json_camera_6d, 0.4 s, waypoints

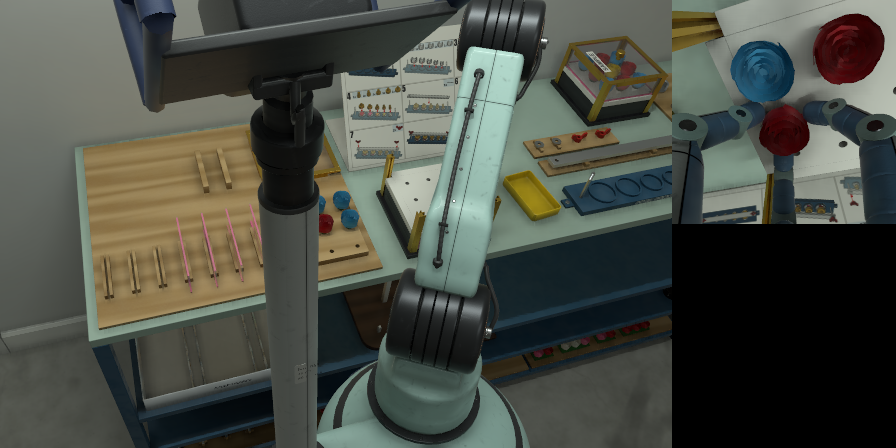R 267 -86 1340, -7 65 76, -89 -39 25, 35, tips 0 -26 146, 23 13 146, -22 12 146. Base. Camera 1030, 7 -65 -75
{"arm": {"position": [0.267, -0.086, 1.340], "rotation": [-0.456, 0.654, -0.603, -0.887, -0.387, 0.251], "gripper": 0.035, "thumb": [0.000, -0.026, 0.146], "index": [0.023, 0.013, 0.146], "middle": [-0.022, 0.012, 0.146]}, "base": [0.000, 0.000, 0.000]}

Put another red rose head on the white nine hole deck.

{"arm": {"position": [0.268, -0.092, 1.333], "rotation": [-0.456, 0.654, -0.603, -0.887, -0.387, 0.251], "gripper": 0.031, "thumb": [0.000, -0.026, 0.146], "index": [0.022, 0.013, 0.146], "middle": [-0.022, 0.012, 0.147]}, "base": [0.000, 0.000, 0.000]}
